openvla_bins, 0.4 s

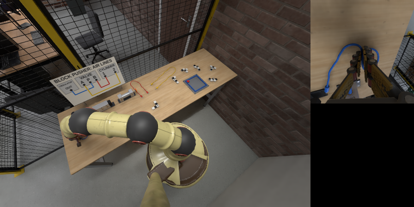R -648 290 966, -37 37 85, -79 35 -50, 4. Base. Camera 1034, 1 -47 -88

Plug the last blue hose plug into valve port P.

152 145 115 131 124 121 1 128 128 128
